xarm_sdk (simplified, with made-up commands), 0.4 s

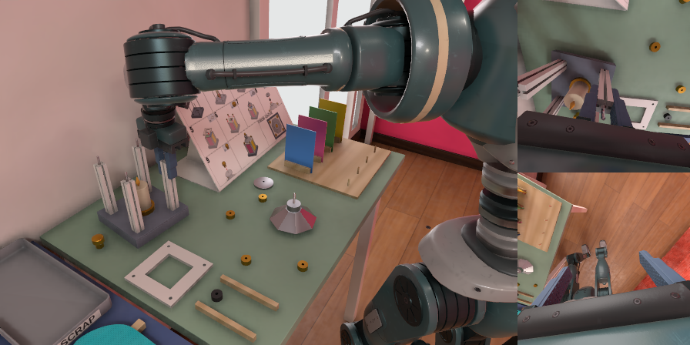R 357 -215 383, 0 0 -100, 0 -100 0, 110. L 306 586 125, 0 0 -100, -74 -67 0, 20. Base. Camera -458 493 614, 82 -12 -55, -15 -99 0
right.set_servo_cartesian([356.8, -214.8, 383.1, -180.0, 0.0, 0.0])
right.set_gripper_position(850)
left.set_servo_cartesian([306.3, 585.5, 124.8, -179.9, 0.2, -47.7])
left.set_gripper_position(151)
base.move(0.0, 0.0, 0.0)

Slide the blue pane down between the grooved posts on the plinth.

right.set_servo_cartesian([357.1, -214.6, 383.1, -180.0, 0.0, 0.0])
left.set_servo_cartesian([306.3, 585.4, 123.0, -180.0, 0.2, -47.7])
left.set_gripper_position(274)
base.move(0.0, 0.1, 0.0)
